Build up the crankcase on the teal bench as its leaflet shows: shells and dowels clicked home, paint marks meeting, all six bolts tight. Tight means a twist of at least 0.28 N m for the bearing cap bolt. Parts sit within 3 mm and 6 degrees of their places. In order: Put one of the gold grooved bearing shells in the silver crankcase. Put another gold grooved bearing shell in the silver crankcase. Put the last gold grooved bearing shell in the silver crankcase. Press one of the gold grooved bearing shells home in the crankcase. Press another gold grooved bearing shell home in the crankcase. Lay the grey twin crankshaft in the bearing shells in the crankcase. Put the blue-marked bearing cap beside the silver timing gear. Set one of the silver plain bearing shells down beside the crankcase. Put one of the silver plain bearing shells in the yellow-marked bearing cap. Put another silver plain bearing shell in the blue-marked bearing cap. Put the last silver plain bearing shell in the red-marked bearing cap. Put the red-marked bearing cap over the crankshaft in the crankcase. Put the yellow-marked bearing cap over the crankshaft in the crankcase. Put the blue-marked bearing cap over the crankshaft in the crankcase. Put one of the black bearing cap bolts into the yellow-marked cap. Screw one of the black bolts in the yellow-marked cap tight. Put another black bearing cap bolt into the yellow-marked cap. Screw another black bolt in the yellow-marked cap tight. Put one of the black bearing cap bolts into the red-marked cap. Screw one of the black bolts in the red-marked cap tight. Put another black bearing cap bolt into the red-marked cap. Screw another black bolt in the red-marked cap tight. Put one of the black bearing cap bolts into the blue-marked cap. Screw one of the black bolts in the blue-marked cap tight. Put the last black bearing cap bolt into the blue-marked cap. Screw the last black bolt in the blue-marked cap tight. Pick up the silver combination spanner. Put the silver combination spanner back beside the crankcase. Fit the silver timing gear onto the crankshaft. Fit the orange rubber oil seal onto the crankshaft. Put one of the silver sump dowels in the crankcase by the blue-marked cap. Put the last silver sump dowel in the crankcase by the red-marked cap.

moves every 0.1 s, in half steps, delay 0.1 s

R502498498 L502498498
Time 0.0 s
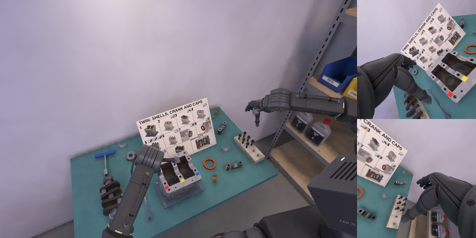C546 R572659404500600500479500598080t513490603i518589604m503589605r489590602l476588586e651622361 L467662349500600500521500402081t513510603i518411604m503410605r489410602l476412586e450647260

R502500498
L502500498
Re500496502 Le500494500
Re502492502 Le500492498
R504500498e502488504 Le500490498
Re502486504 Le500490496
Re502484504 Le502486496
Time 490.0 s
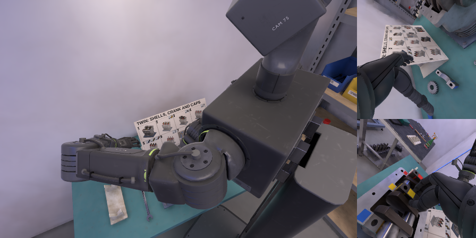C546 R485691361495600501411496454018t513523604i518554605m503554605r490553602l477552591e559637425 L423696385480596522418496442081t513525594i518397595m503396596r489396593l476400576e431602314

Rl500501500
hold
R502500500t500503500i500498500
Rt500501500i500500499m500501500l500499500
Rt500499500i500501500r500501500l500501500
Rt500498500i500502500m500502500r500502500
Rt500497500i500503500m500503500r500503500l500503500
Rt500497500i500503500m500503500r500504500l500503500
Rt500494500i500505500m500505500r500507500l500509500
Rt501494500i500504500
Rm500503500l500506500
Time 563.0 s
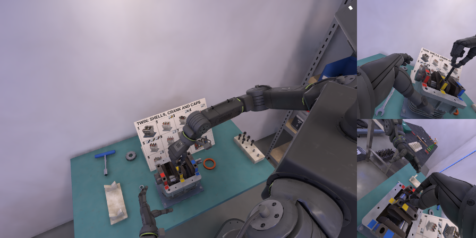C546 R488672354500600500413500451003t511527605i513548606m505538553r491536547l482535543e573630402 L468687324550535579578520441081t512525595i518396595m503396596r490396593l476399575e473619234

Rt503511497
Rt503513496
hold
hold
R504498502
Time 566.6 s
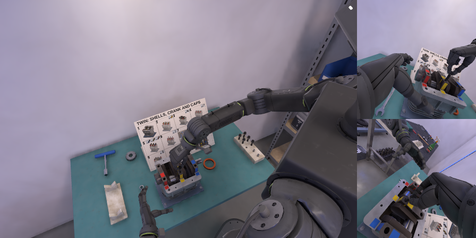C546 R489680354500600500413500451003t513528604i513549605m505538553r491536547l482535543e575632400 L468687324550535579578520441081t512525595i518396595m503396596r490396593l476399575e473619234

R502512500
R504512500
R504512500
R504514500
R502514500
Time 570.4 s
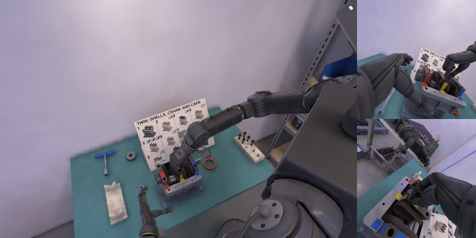C546 R488686354500600500413500451000t506530605i519548606m505538558r492534551l482534547e575635398 L468687324550535579578520441081t512525595i518396595m503396596r490396593l476399575e472619234

Rt508509496i497491496
hold
Rt507511497
Rt503500500i499500500
Rt502497500i500503500
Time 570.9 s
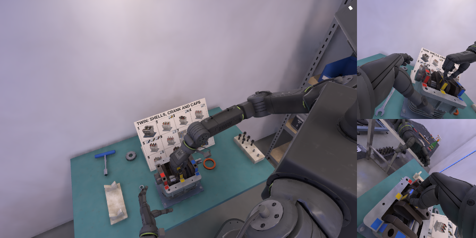C546 R488686354500600500413500451003t512528604i513549606m505538558r492534552l482534547e575635398 L468687324550535579578520441081t512525595i518396595m503396596r490396593l476399575e472619234

Rt501496500i499504500
Rt498497500i502503500
Rt493499500i506501500
Rt490503500i510497500
Rt490505500i509495500
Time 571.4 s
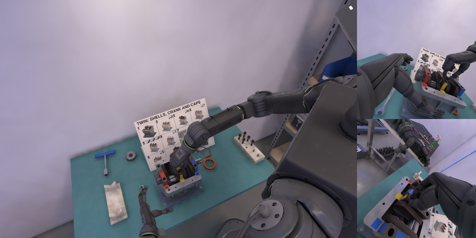C546 R489686354500600500413500451009t511524605i515554606m505538558r492534552l482534547e575635398 L468687324550535579578520441081t512525595i518396595m503396596r490396593l476399575e472619234

Rt495506499i504494499
Rt502508499i499492498
Rt507510498i495490497
Rt508510499i495490498
Rt508506500i496493498
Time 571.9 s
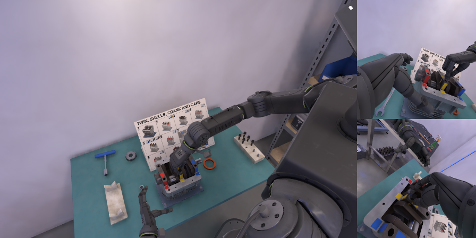C546 R489686354500600500413500451000t504532604i522546605m505538558r492534552l482534547e575635398 L468687324550535579578520441081t512525595i518396595m503396596r490396593l476399575e472619234

Rt509506499
hold
Rt509507497i496492496
Rt509508497
Ri496491496
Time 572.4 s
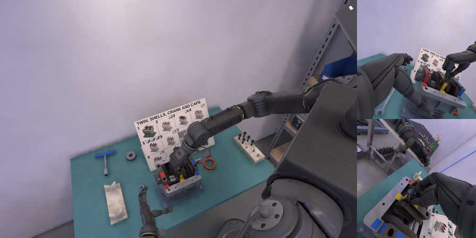C546 R488686354500600500413500451000t506530605i519547606m505538558r492534552l482534547e575635398 L468687324550535579578520441081t512525595i518396595m503396596r490396593l476399575e472619234

R504500502t508510497
hold
Rt506511497
Rt503498500i499502500
Rt502495500i498504500
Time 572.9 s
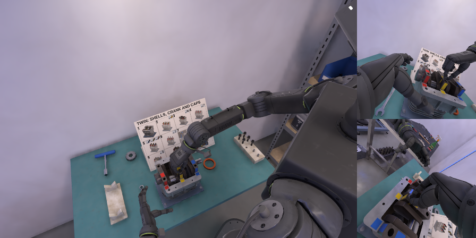C546 R488686354500600500413500451003t511528605i514550606m505538558r492534552l482534547e575635398 L468687324550535579578520441081t512525595i518396595m503396596r490396593l476399575e472619234

Rt501495500i499504500
Rt496497500i504501500
Rt491501500i508498500
Rt489505500i510496500
Rt493506499i507495499
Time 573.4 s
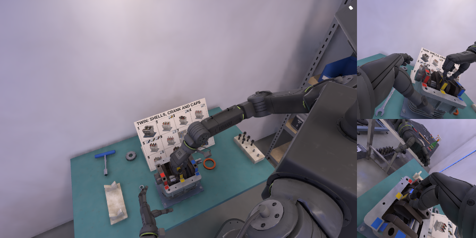C546 R489686354500600500413500451009t511523605i516553606m505538558r492534552l482534547e575635398 L468687324550535579578520441081t512525595i518396595m503396596r490396593l476399575e472619234

Rt499508499i501493499
Rt505509499i496490498
Rt508510499i494489497
Rt509506499i496492497
hold
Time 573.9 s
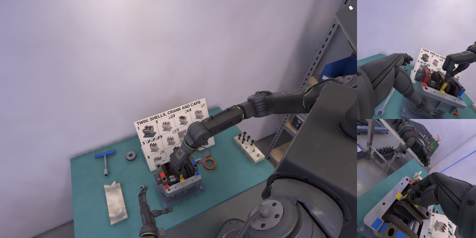C546 R489686354500600500413500451000t504532604i522546606m505538558r492534552l482534547e575635398 L468687324550535579578520441081t512525595i518396595m503396596r490396593l476399575e472619234

Rt509506499i497492497
Rt508507498i496492497
Rt509507497i496491496
Rt508508497i496491496
Rt508509497i497490496
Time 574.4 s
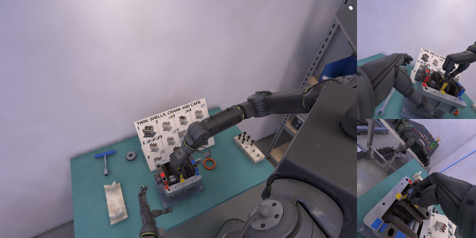C546 R489686354500600500413500451001t508530605i518549606m505538558r492534552l482534547e575635398 L468687324550535579578520441081t512525595i518396595m503396596r490396593l476399575e472619234

Rt507510497
hold
Rt502499500i499500500
Rt501496500i499503500
Rt501495500i499504500
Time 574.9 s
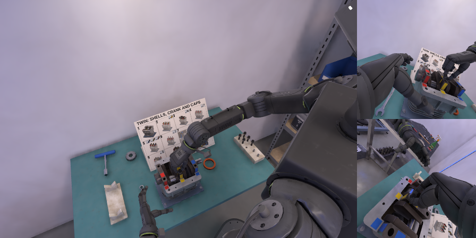C546 R489686354500600500413500451003t513528605i513550606m505538558r492534552l482534547e575635398 L468687324550535579578520441081t512525595i518396595m503396596r490396593l476399575e472619234

Rt497497499i502502499
R502500500t492500500i507500500
Rt489503500i510497500
Rt490505500i509495500
Rt497507499i504494499
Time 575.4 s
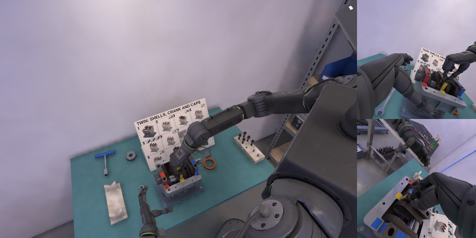C546 R489686354500600500413500451008t506525605i520553606m505538558r492534552l482534547e575635398 L468687324550535579578520441081t512525595i518396595m503396596r490396593l476399575e472619234

Rt504509499i498491498
Rt508510499i494489497
Rt509506500i495492498
hold
Rt509506499i497493497
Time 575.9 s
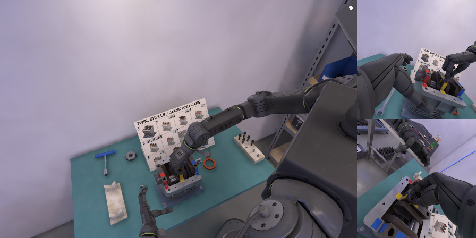C546 R489686354500600500413500451000t504531605i521546606m505538558r492534552l482534547e575635398 L468687324550535579578520441081t512525595i518396595m503396596r490396593l476399575e472619234

Rt508507498
Rt508508497i496492496
Rt508508497
Rt508509497i496490496
Rt508510497
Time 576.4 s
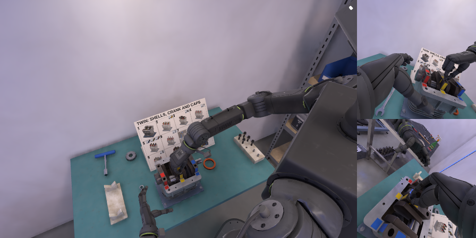C546 R489687354500600500413500451001t508529605i517549606m505538558r492534552l482534547e575635398 L468687324550535579578520441081t512525595i518396595m503396596r490396593l476399575e472619234

hold
Rt503500500i499500500
Rt502497499i500502500
Rt501495500i499504500
Rt499497499i501503499
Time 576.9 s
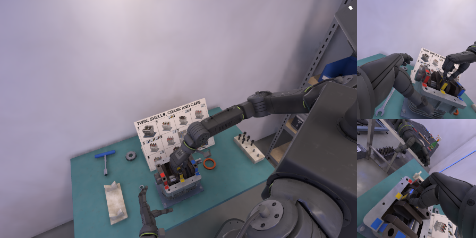C546 R488687354500600500413500451005t513527605i513551606m505538558r492534552l482534547e575635398 L468687324550535579578520441081t512525595i518396595m503396596r490396593l476399575e472619234

Rt494499500i505501500
Rt490502500i509498500
Rt489505500i510495500
Rt494506500i506494500
Rt501508500i500493499
